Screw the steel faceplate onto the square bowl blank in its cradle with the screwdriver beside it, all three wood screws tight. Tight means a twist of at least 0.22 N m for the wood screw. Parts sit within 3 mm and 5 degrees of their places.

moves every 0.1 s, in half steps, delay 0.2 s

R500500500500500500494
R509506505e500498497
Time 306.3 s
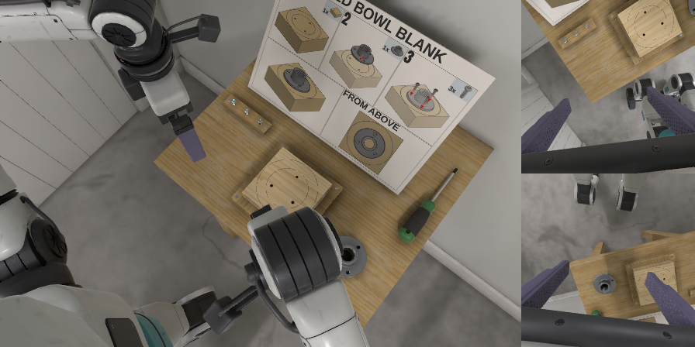C571 R501654264500600500456500590128e525612197 L457655329500600500545500410128e383597330

R525518515500498500482e499494496
R540532524500496500500e496488498
R554544531500494500471e497498503
R556550534500492500500
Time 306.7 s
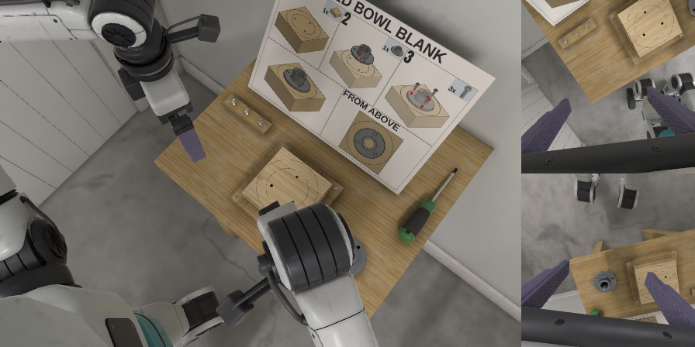C571 R506658267500600500454500589113e524611197 L457655329500600500545500410128e383597330

R549552532502492499489
R545554530502494499500
R544556529502494499489
R541560526502494499500
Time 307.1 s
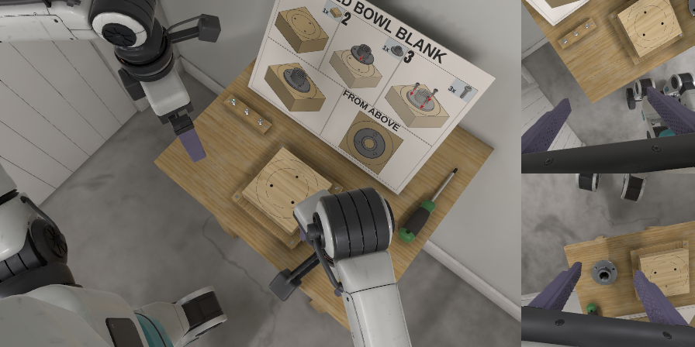C571 R517669274499600500449500586088e525616201 L457655329500600500545500410128e383597330

R539560522502494499495
R536564519500496500500
R532570518
R523564512
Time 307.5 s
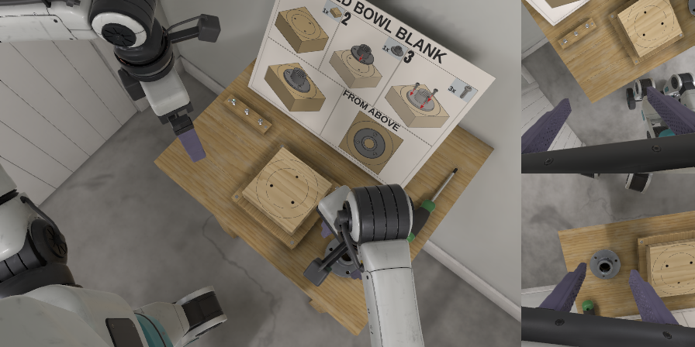C571 R525681278499600500446500584072e525622203 L457655329500600500545500410128e383597330

R518548506
R511528504
R504512502502500499500
hold
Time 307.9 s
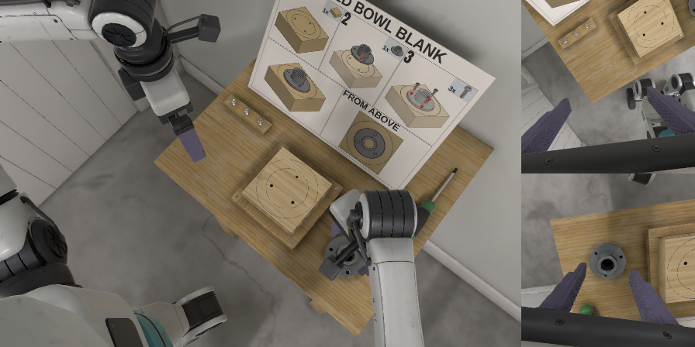C571 R530694281499600500446500584072e526630206 L457655329500600500545500410128e383597330

hold
R500500500500500500495
R500508500
R502520499500500500490
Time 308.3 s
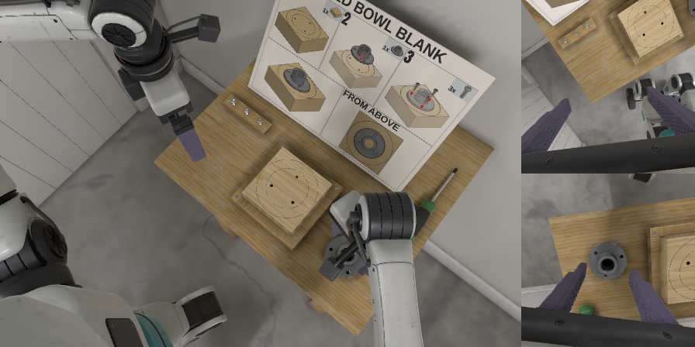C571 R530694281500600500446500584072e526630206 L457655329500600500545500410128e383597330

R502534499
R500542500500500500494
R498546501
R500544500
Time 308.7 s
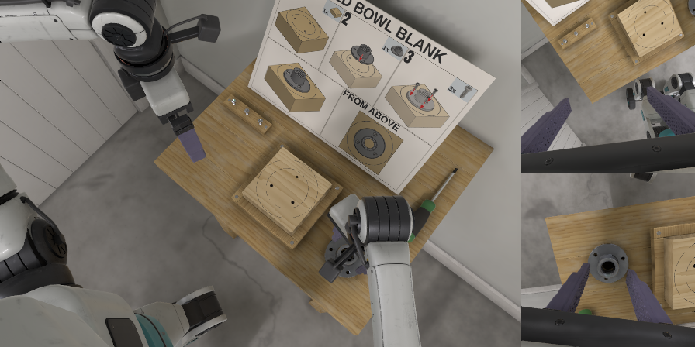C571 R530701281500600500446500584056e526634206 L457655329500600500545500410128e383597330

R502536499
R503524497
R500512500
R500504500500500500497
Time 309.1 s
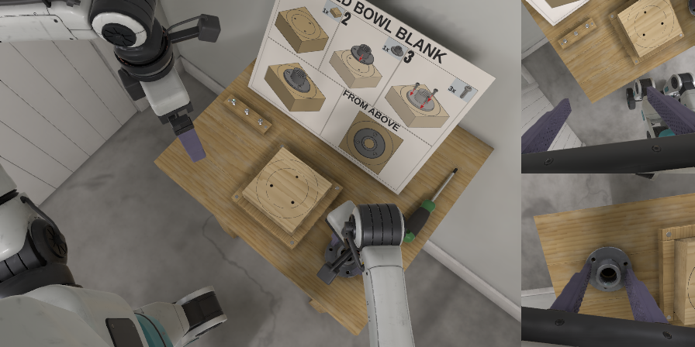C571 R531709280500600500445500584056e527638205 L457655329500600500545500410128e383597330

hold
hold
R500498500500500500460
R500498500500500500460
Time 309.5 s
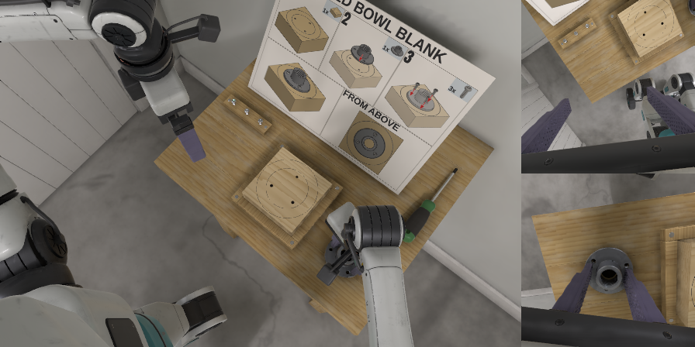C571 R531710280500600500445500584053e527638205 L457655329500600500545500410128e383597330

R500500500500500500490
R500500500500500500490
R500500500500500500490
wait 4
R498476501
R497454503500498500500
R495434504
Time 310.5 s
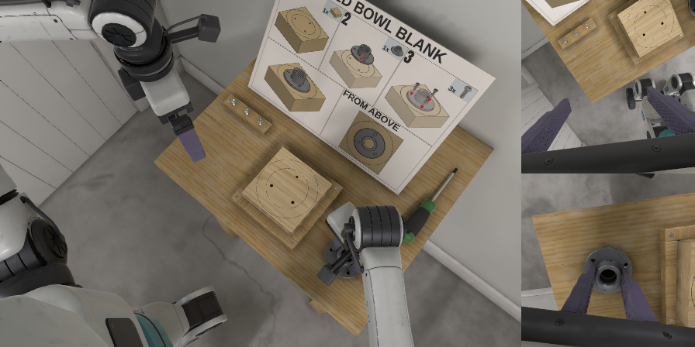C571 R531709280499600500445500584040e527637205 L457655329500600500545500410128e383597330

R492428506500496500500
R484440518500492500500
R473460530500488500500
R461472547500486500500
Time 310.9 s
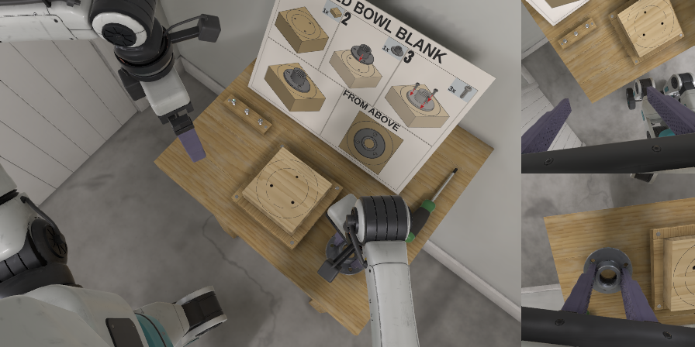C571 R529695282499600500443499582040e525631208 L457655329500600500545500410128e383597330

R451478560500486500500
R451486558500488497500
R472494536500492497500
hold
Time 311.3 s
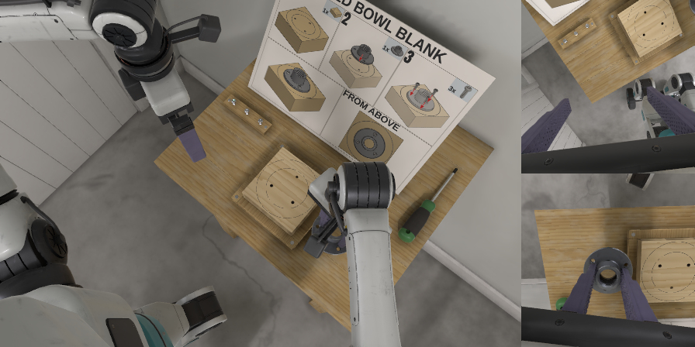C571 R520690293499600499435500576040e514629220 L457655329500600500545500410128e383597330

hold
hold
hold
hold
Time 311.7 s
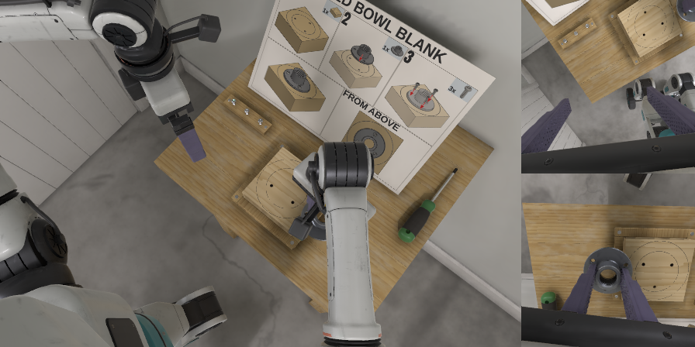C571 R518690295500600500433500574040e512629221 L457655329500600500545500410128e383597330

R500496497 B501500501
R499496496 L497500500 B502500503
R498498494500502500500 L496500501 B503500505
R495498491 L493500503500498500500 B503500507
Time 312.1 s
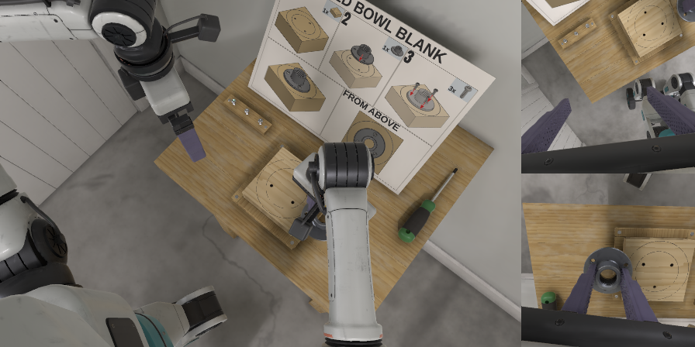C571 R518690296500600500433500574040e513629221 L457655330500600500545500411128e382597330

R496498488501502502500 L491500502 B504500509
R496498485501502502500 L493500501500498500500 B506500512
R499498483500504500500 L494500502500498500500 B507500514
R500498480 L492500503500498500500 B508500515
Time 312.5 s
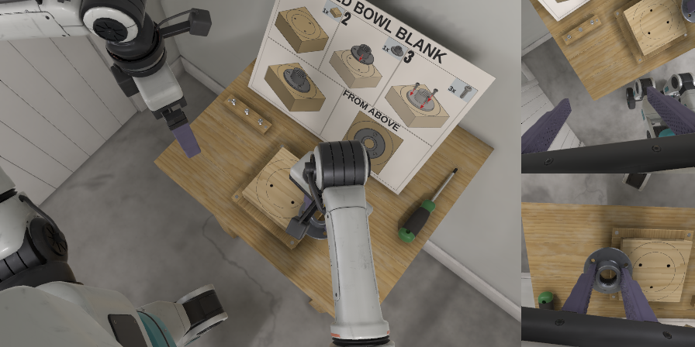C571 R516690296500600500432500573040e518629221 L454655332500600500549500413128e379598330

R499496476500506500500 B509500516
R499496471498506501500 L496500501 B509500517
R500498468498506501500 L494500502501498502500 B510500519
R500498468500506500500 L493500500 B511500521
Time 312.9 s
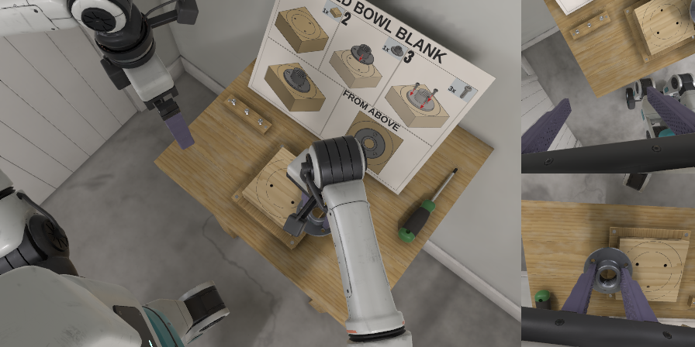C571 R516690297500600500431500573040e525628223 L450656335500600500554500416128e376600330

R502498467500508500500 L493500500500498500500 B511501522
R502498463498508501500 B511501522
R502498461498508501500e526490465 B512500522
R505498458500508500500 L499500498 B512500523
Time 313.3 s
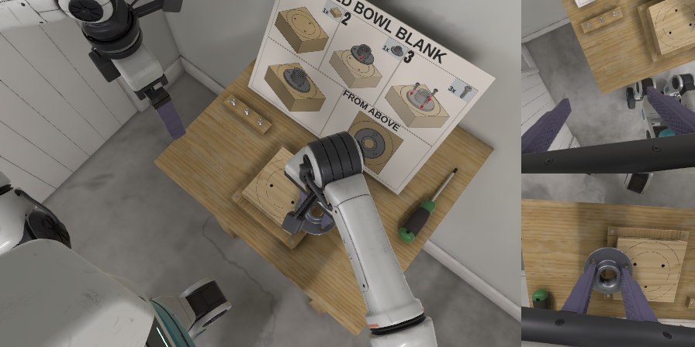C571 R515690298500600500431500572040e535627226 L445656339500600500560500420128e371600329

R506498458500510500500 L499500498 B512500523
R503498460498510501500 B512500523
R504496460498508501500 L498500501 B512500523
R506498459500508500500 B512500523
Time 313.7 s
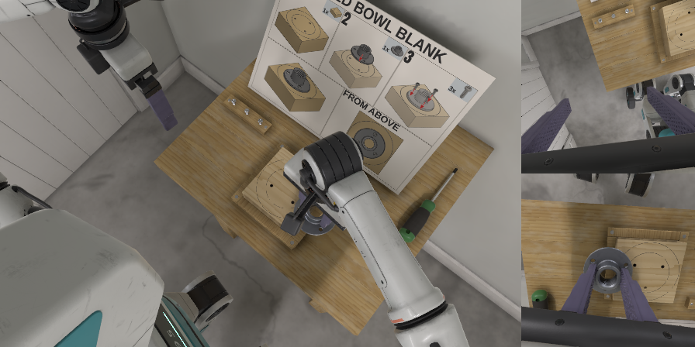C571 R515690298500600500431500572040e542626228 L441656342500600500565500424128e368600328

R506498462500508500500 B512501522
R507498462498508501500 B512501522
R506496463498510501500 L503500501 B511500521
R506496463500510500500 L504500498 B510500519
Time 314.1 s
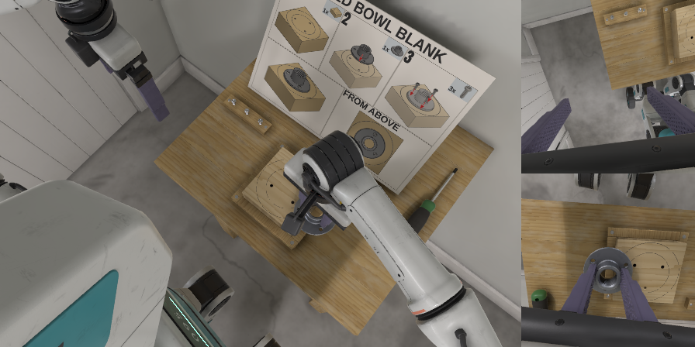C571 R515690298500600500430500572040e553625234 L435656347500600500571500430128e364601326

R508498465500508500500 L506498498 B509500518
R507498467500506500500 L504500500500502500500 B508500517
R506498470498506501500 L504500501 B508500515
R505498473498506501500 L504498501 B507500513
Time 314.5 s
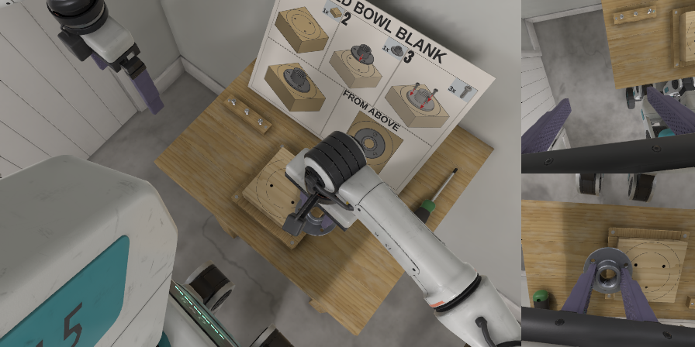C571 R515690298500600500431500572040e560625237 L433656349500600500575500433128e362600324

R507498477500506500500 L507500502500502500500 B506500511
R506498479500506500500 L506500500 B505500509
R505498482500504500500 L504500501 B504500508
R504498486500504500500 L504500501500502500500 B503500506
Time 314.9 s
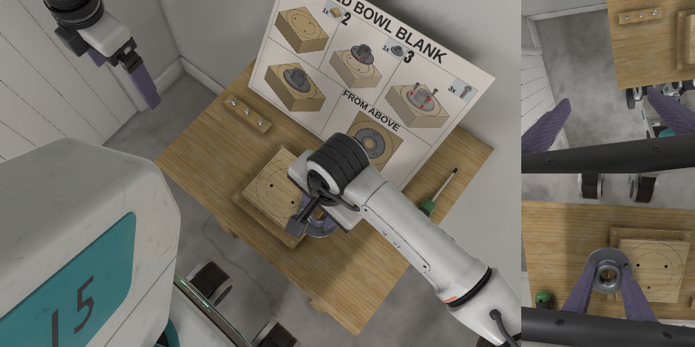C571 R516690297500600500431500573040e563625238 L432656350500600500576500435128e362599324

R503496491 L506500500 B502500503
R504496493498502501500 L509500502
R505498494 L509500502500502500500
R503498497500502500500
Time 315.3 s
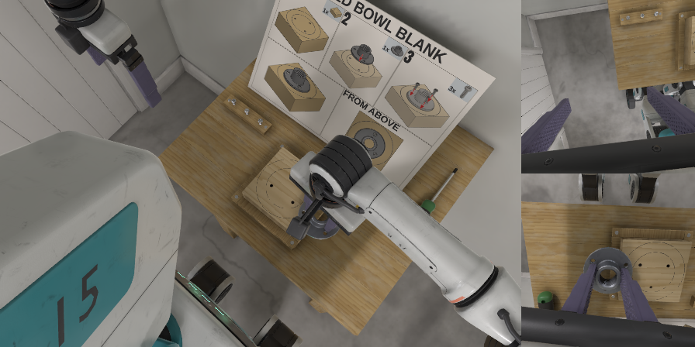C571 R517690296499600500432500574040e566625239 L432656351500600500576500435128e363598324

L502498499
hold
hold
hold
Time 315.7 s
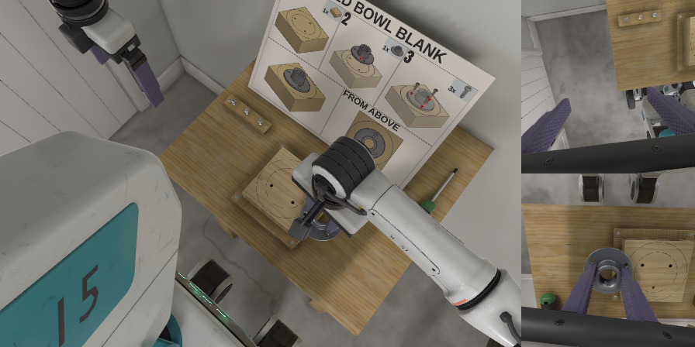C571 R517690295499600500433500574040e566625238 L433655351500600500576500435128e364597324

E492501
E469504
E443507
E428508
E436507
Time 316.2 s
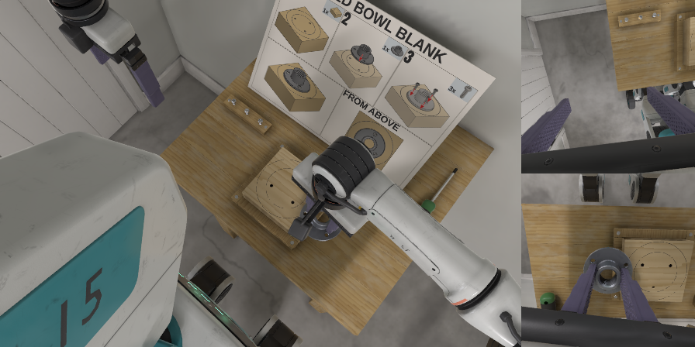C571 R517690295499600500433500574040e566625238 L433655351500600500576500435128e364597324

E460505
hold
hold
hold
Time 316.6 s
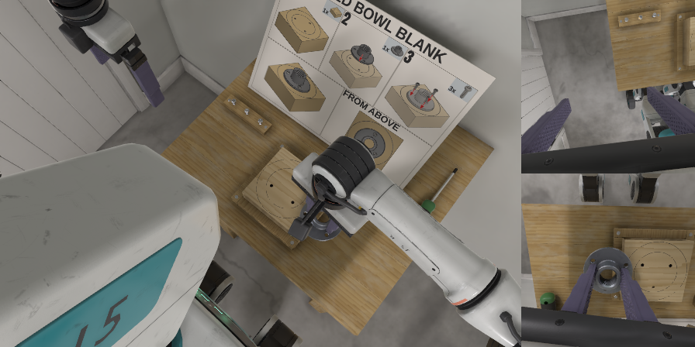C571 R517690295499600500433500574040e566625238 L433655351500600500576500435128e364597324

hold
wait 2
R488498511500498500500
R476498525500496500500
R464500536500492500500
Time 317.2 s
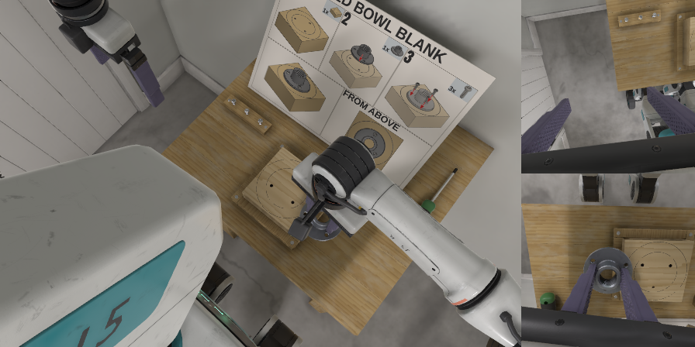C571 R517690296499600500433500574040e565625239 L433655351500600500576500435128e364597324

R460502541502490499500
R463504541502490499500
R466508542500492500500
R469512539500492500500
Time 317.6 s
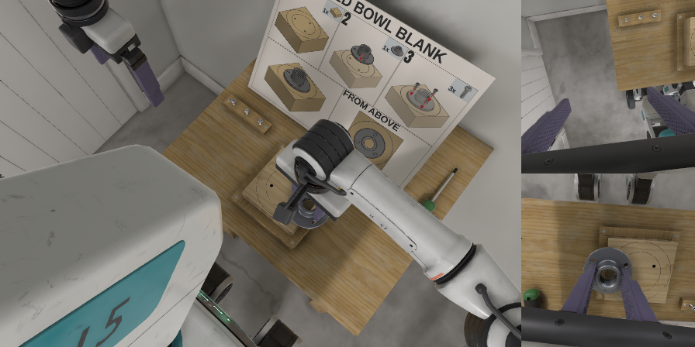C571 R510690304500600500428500570040e559626249 L433655351500600500576500435128e364597324

R473514534503492500500
R479518525
R483520517
R491512509
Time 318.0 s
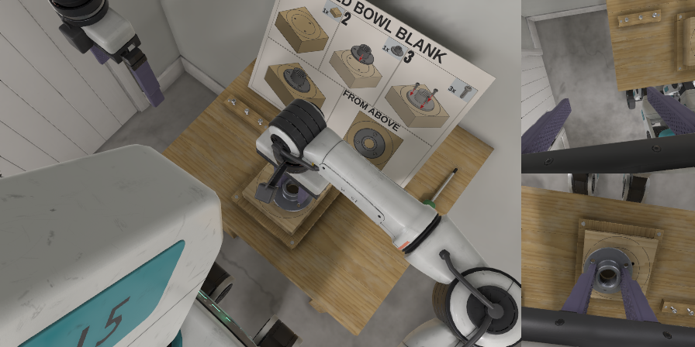C571 R503694312500600500425500566040e553628256 L433655351500600500576500435128e364597324

hold
hold
hold
R501498502
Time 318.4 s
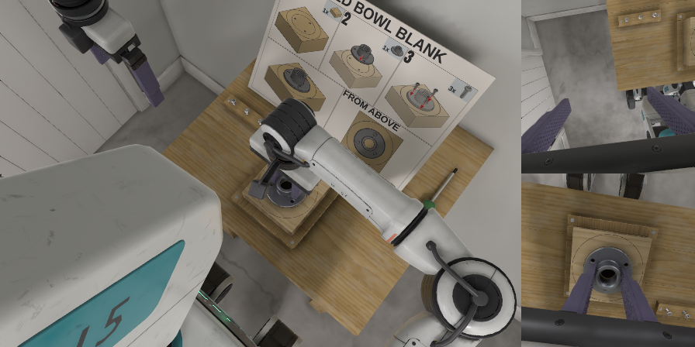C571 R502696313500600500425500566040e552629257 L433655351500600500576500435128e364597324

R501502502
R502504499
hold
R500498500
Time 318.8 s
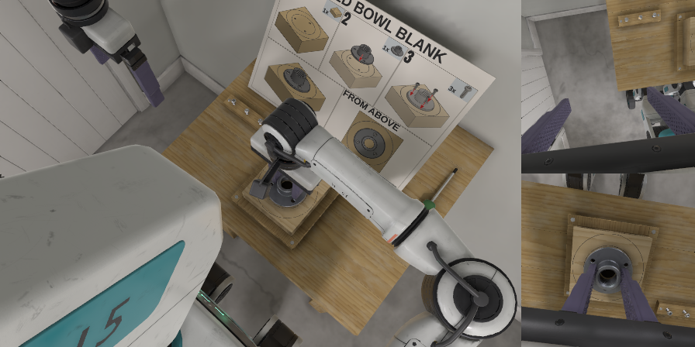C571 R502697314500600500425500566040e552629257 L433655351500600500576500435128e364597324

hold
hold
hold
R497496500
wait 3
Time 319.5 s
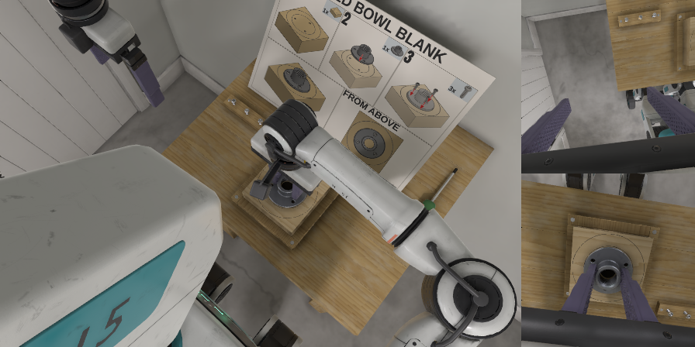C571 R502697314500600500425500566040e552629257 L433655351500600500576500435128e364597324

R500500500
R501500502
R501500502
R498500501
hold
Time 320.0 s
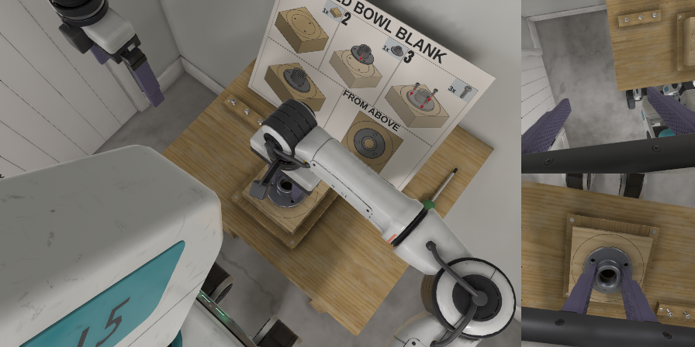C571 R502697314500600500425500566040e552629257 L433655351500600500576500435128e364597324

hold
hold
hold
R502500499
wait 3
R502500499
hold
hold
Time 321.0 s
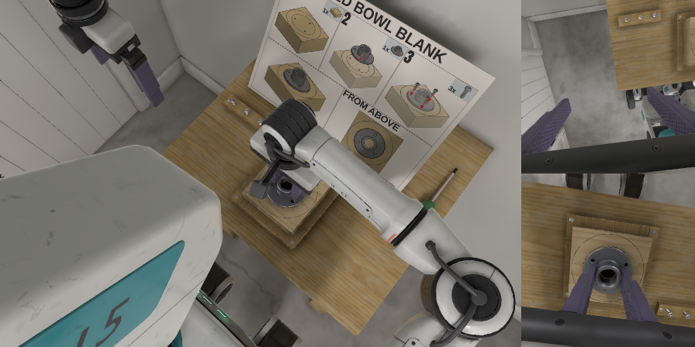C571 R502697314500600500425500566040e552629257 L433655351500600500576500435128e364597324

hold
R502502499500500500518
R500500500
hold
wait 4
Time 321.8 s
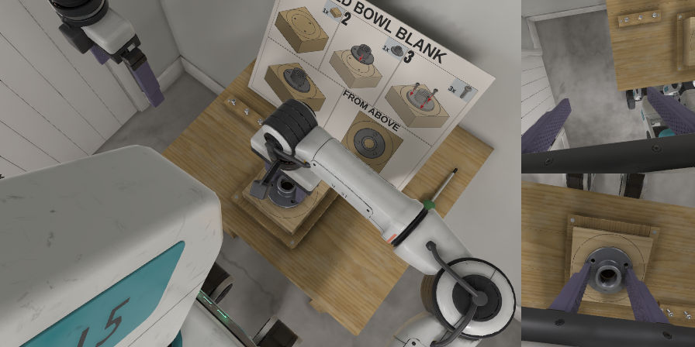C571 R502697314500600500425500566058e552629257 L433655351500600500576500435128e364597324

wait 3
R500492500
R500478500
R500460500
R502444499
R499452498
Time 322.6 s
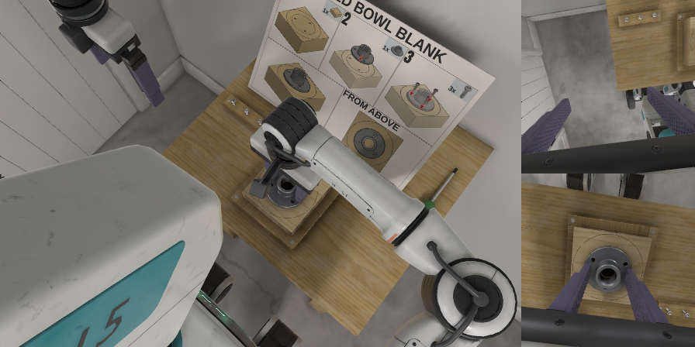C571 R502694314500600500425500566058e551627257 L433655351500600500576500435128e364597324

R500476500
hold
hold
hold
